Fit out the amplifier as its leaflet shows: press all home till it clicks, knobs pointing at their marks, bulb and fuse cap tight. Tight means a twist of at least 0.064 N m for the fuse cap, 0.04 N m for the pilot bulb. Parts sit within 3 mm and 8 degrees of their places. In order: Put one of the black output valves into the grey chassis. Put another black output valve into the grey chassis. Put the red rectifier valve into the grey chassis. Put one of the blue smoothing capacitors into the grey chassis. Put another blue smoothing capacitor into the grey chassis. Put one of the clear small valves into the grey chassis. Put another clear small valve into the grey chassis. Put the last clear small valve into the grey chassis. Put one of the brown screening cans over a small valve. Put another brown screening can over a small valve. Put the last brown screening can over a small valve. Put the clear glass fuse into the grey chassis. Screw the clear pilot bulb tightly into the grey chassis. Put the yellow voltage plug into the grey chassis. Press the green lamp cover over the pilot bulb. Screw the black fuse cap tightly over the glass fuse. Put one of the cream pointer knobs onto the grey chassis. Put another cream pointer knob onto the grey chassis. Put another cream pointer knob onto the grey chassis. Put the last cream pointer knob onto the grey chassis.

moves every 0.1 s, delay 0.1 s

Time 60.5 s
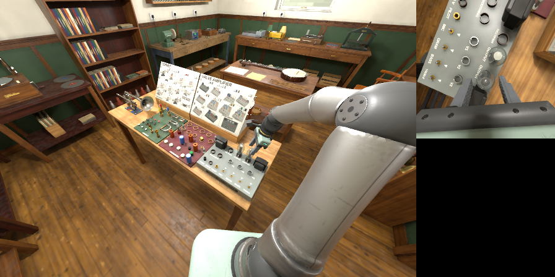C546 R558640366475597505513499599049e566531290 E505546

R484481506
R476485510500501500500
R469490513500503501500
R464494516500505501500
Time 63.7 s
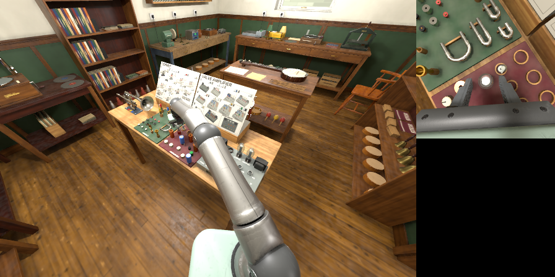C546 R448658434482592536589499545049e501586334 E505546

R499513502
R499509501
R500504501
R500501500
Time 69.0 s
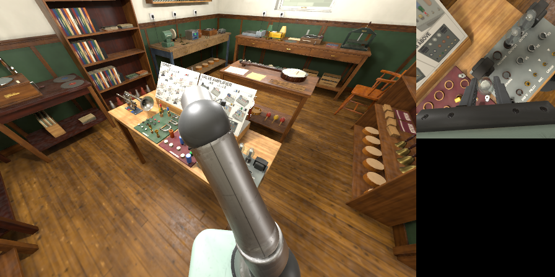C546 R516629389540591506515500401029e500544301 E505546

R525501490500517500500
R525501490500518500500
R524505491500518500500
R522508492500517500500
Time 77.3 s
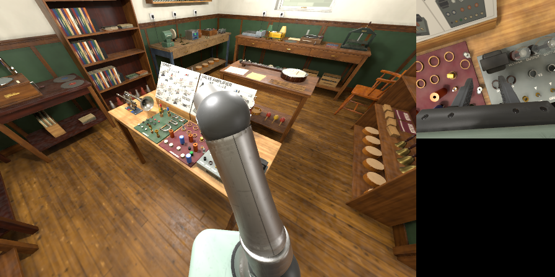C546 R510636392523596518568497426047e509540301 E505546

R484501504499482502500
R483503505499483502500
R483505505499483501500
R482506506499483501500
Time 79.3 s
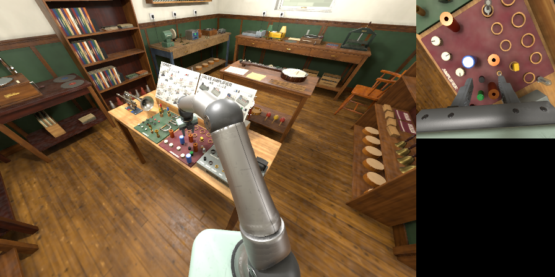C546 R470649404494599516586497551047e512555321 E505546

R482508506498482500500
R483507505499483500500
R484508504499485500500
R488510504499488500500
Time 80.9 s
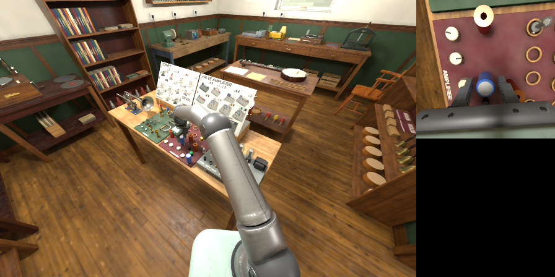C546 R458666408489599509559499581047e508573331 E505546

R500500500500500500492
hold
R500500500500500500492
hold
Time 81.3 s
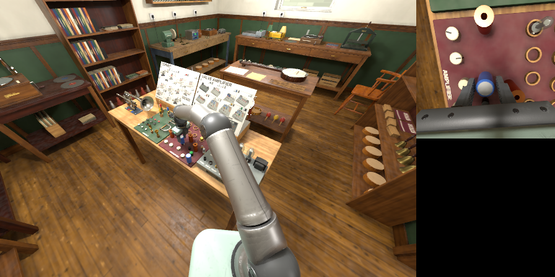C546 R458666408489599509559499581039e508573331 E505546

R500500500500500500492
hold
R500500500500500500492
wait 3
R500498499
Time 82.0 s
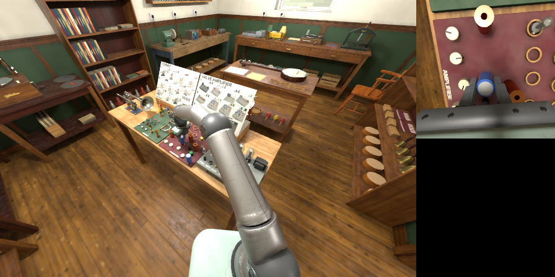C546 R458666408489599509559499581030e508573331 E505546

R499494499
R500487500500501500500
R501481500500503500500
R503473499500505500500
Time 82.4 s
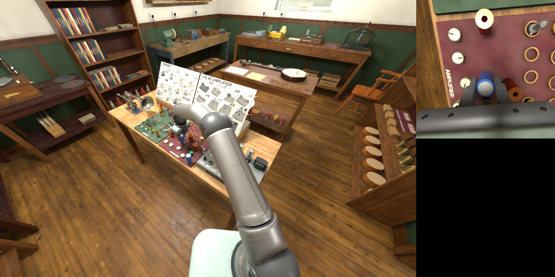C546 R458662408490599509560499580030e508572331 E505546

R504469498499507500500
R507470497499509501500
R510475495500512501500
R514482493500515500500
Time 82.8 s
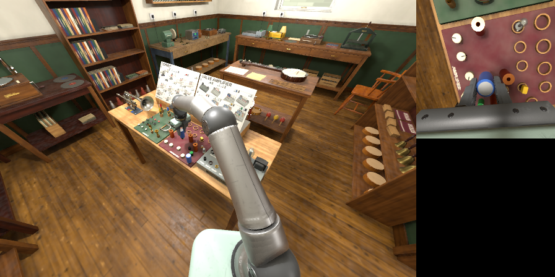C546 R460650407490599510569500572030e510565327 E505546

R516489492500516500500
R518495491500517500500
R520496490499517500500
R519497490499517500500
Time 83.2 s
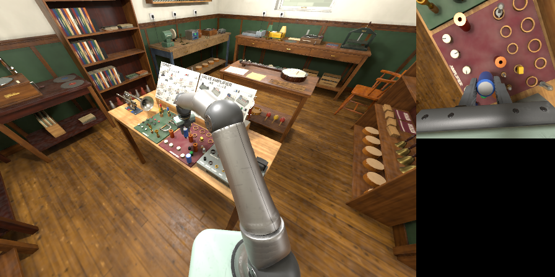C546 R468645403492599512585500552030e512556321 E505546

R520497491500517499500
R518497490500517499500
R518497489500518500500
R519497490500518500500
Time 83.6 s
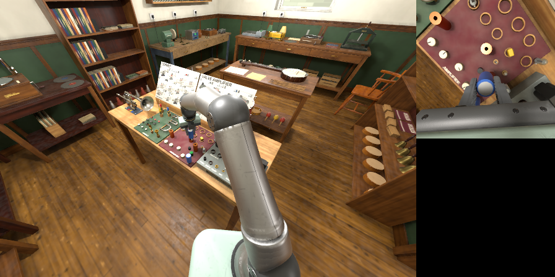C546 R476644399496599513596500528030e514550316 E505546

R519498490500517500500
R519499490500517500500
R520499489500517500500
R520500489500517500500
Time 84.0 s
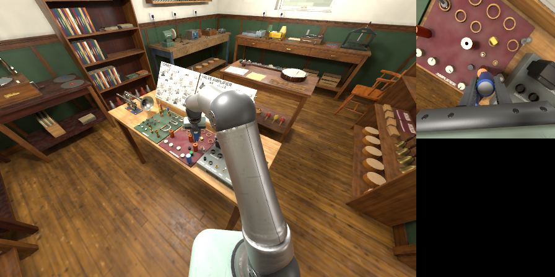C546 R485643394500599514600500501030e515545311 E505546

R519500489500517500500
R520500488499518500500
R521500488499518500500
R522501489500517499500
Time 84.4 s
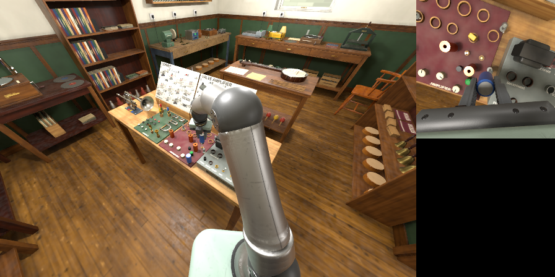C546 R494643389503599513596500474030e516541306 E505546

R521501489500517499500
R520502488500517500500e498494491
R520503489500516500500
R516506491500514500500
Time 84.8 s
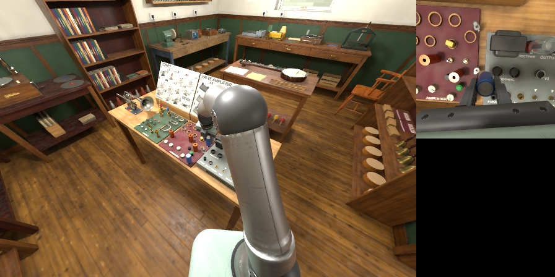C546 R504644384507599512586500450030e516538302 E505546

R514510494500511500500
R510512496500507500500
R505512497500504500500
R502509498
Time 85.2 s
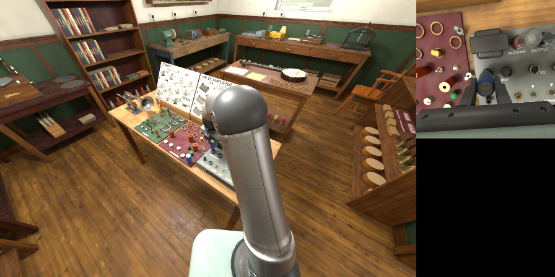C546 R509649382509599511578500437030e516537301 E505546

R500505500500501500500
R500502501
hold
hold
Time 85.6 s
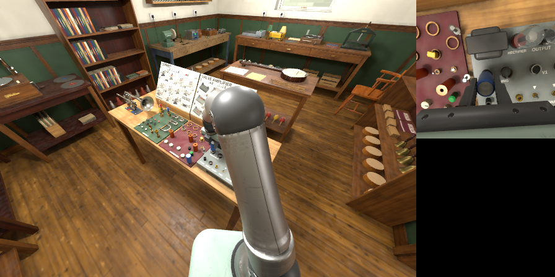C546 R509651381509599511577500436030e515538303 E505546

hold
R500500500
hold
R501501499
R501502499
R501503499500501500500
R500505499
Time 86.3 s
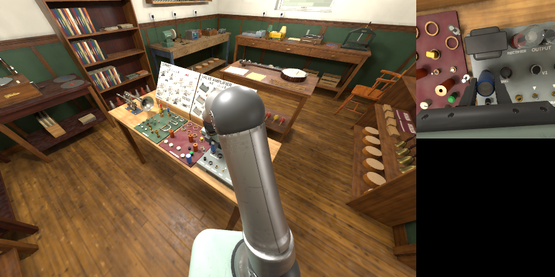C546 R510652381509599511577500436030e515538303 E505546

R500505499
R500505500
R500507500
R500508499
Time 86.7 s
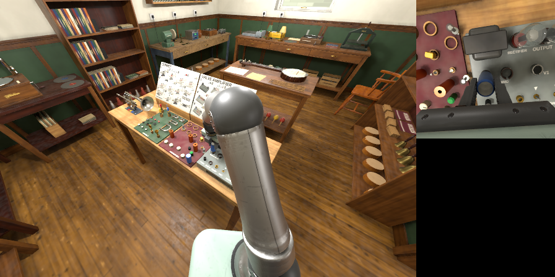C546 R509653381509599511577500436030e515539303 E505546

R501509499
R501510499499500500500
R501511500
R500509500
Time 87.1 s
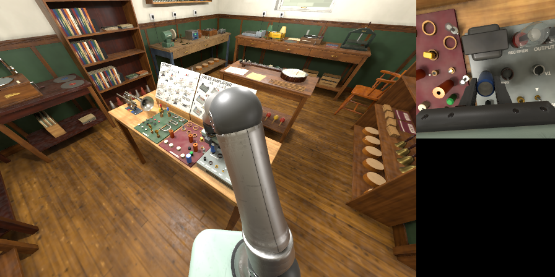C546 R510654381509599511576501436030e515539304 E505546

hold
R500509500
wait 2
R501508500
R501507500
R501505500
R501503500
R500501500
R500499500
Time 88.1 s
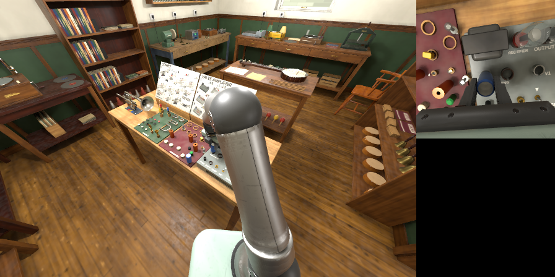C546 R510654381509599511576500436030e515540304 E505546

R500498499
hold
R500497499
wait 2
R500497499500500500515
hold
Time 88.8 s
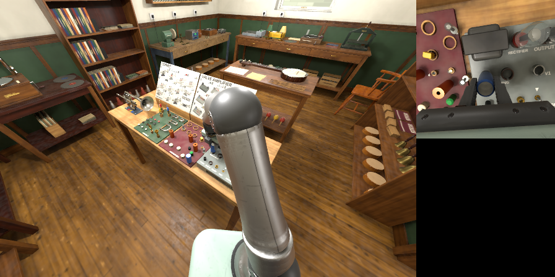C546 R510654381509599511576500436031e515539304 E505546

hold
hold
R500499500
R500496500
R500491501
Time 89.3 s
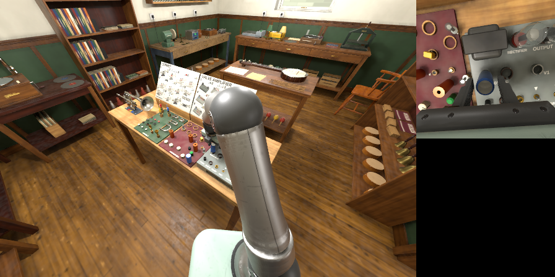C546 R510653381509599511576500436045e515539303 E505546

R500485500
R498482499500498500500
R495481499500496500500
R491485498499493500500
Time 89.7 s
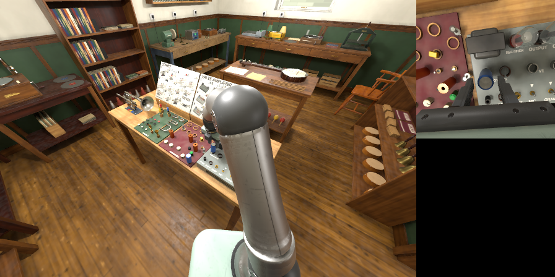C546 R509647381509599511577500437045e516537301 E505546

R486490497500489500500
R482494496500485499500
R479496495500483499500
R477497495500483500500
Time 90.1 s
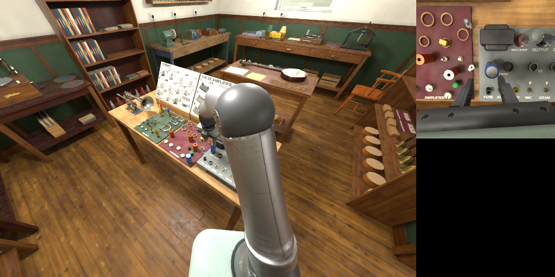C546 R503642380507599512587500450045e517535298 E505546

R477498494500483500500
R476502494500483500500
R474507493500483500500
R472512492500482500500
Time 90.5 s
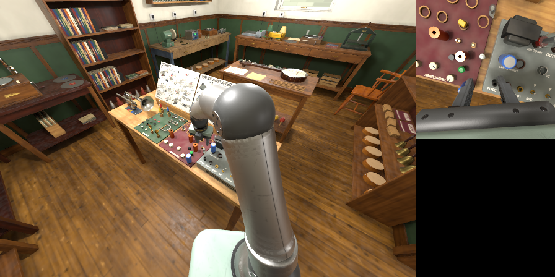C546 R493642377504599514597499474045e516535297 E505546

R471517490500482500500
R472521490499484500500
R474523491500485500500
R479522492500488500500
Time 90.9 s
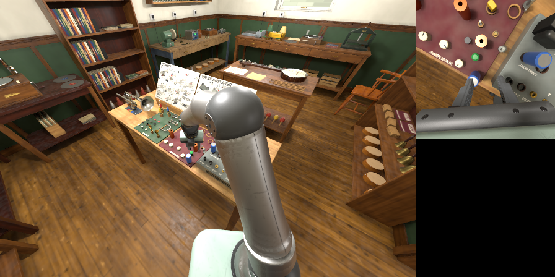C546 R480649373501599514600499501045e512537299 E505546

R485521494500492500500
R491520498500495501500
R497519499
R500517500
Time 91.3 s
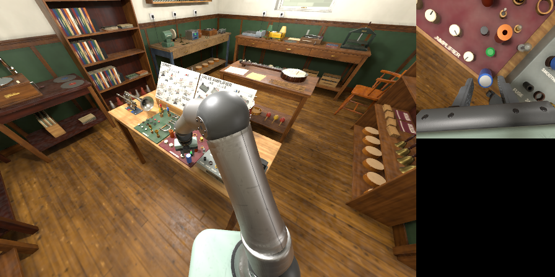C546 R473658370499599514599499515045e509541302 E505546

R500515500
R500512500
R500508500
R500504500
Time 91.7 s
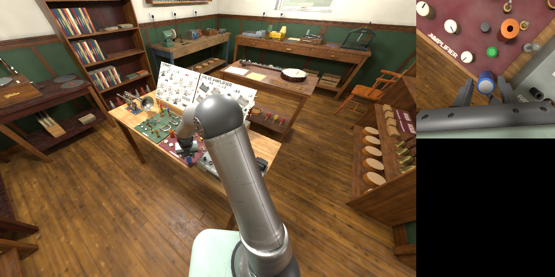C546 R473665370498599514599500515045e507544305 E505546

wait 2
R500500500
hold
R500500500500500500492
hold
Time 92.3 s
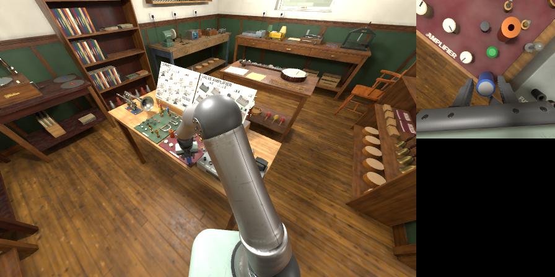C546 R473666370498599514599500515045e507544306 E505546

R500500500500500500492
hold
R500500500500500500492
hold
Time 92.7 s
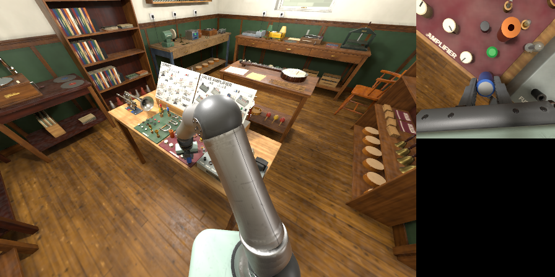C546 R473666370498599514599500515030e507544306 E505546

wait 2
R500498500
R500495500
R500488500
R500482499
